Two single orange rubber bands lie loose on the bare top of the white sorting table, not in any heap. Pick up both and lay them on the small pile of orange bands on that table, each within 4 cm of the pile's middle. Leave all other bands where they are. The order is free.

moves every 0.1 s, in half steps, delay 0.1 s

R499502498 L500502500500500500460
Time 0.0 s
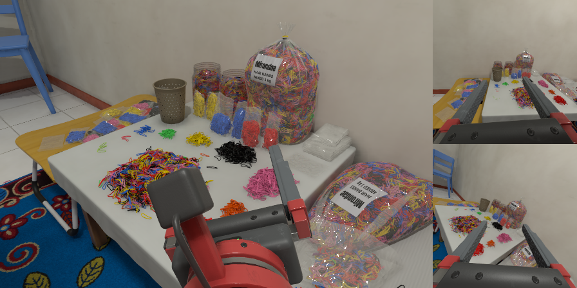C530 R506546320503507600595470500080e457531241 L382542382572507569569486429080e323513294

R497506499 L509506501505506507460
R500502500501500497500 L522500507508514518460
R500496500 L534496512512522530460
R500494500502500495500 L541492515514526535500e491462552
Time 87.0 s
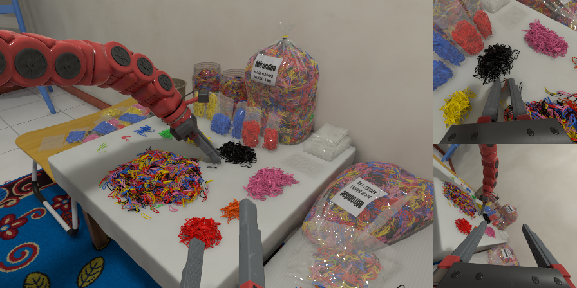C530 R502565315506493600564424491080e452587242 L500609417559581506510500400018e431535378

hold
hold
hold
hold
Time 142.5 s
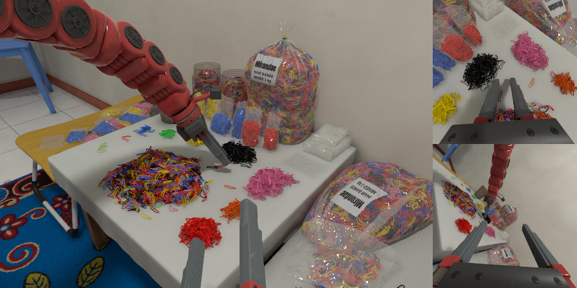C530 R502565315506493600564424491080e452587242 L506603405555583509515500401024e443517367

L516490425499544511500
L516496429499542511500
L511510441499534509500
L511526452499524504500
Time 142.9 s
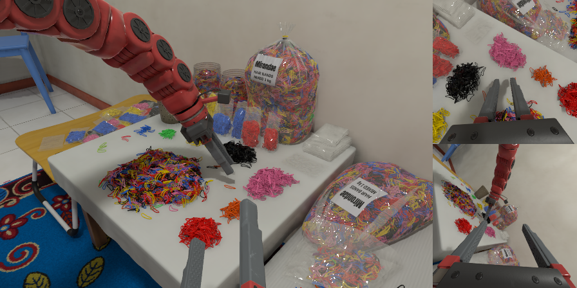C530 R502565315506493600564424491080e452587242 L508601393550586497493501400024e446514365

L508538468499512503500
L502544482
L499542492
L499534496
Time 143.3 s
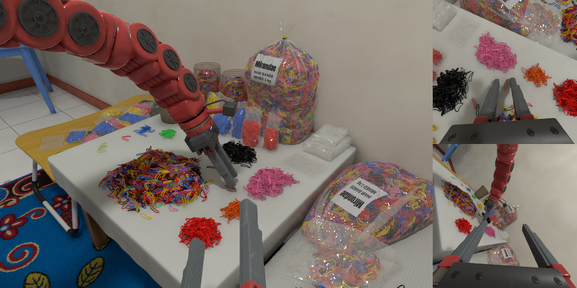C530 R502565315506493600564424491080e452587242 L509607388548587493486500401024e448519363

L500520500
hold
hold
hold
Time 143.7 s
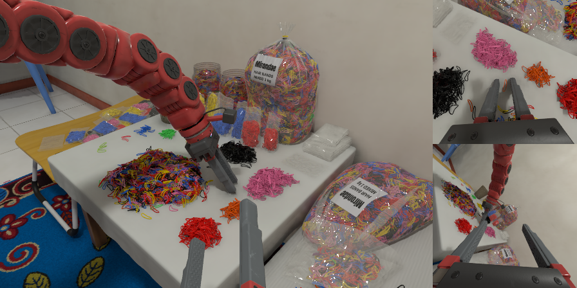C530 R502565315506493600564424491080e452587242 L510609388549587493486500401024e447523363

hold
hold
hold
hold
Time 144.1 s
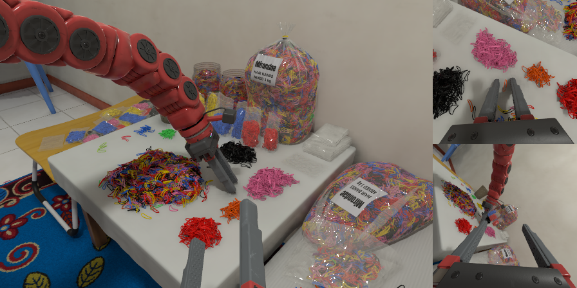C530 R502565315506493600564424491080e452587242 L510609388549587493486500401024e447523363

hold
L498506501500500500497
L498506501500500500509
L498506501500500500497
hold
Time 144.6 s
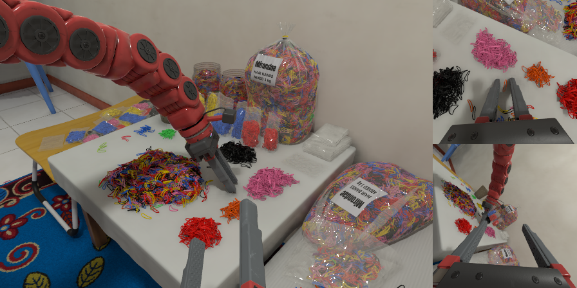C530 R502565315506493600564424491080e452587242 L510609388549587493486500401021e447523363

hold
L497506499500500500497
L497506499500500500496
hold
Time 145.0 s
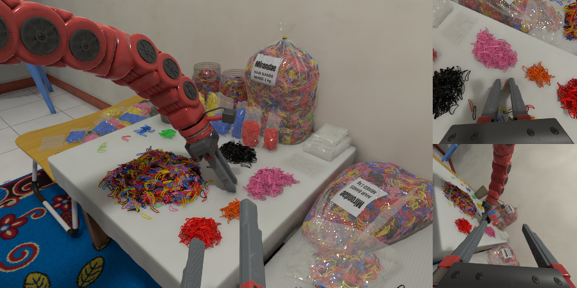C530 R502565315506493600564424491080e452587242 L510609388549587493486500401018e447523363

L499506498501500502497
hold
L499506498501500502497
hold
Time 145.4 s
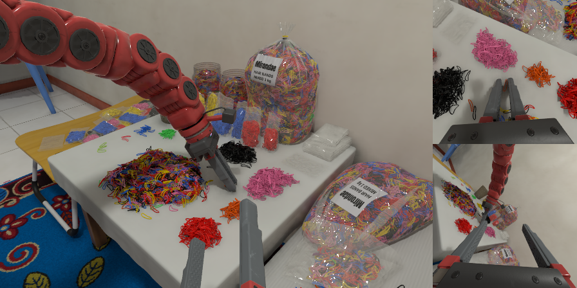C530 R502565315506493600564424491080e452587242 L509609388549587493486500401014e447523363

L497506499500500500497
hold
L497506499500500500497
hold
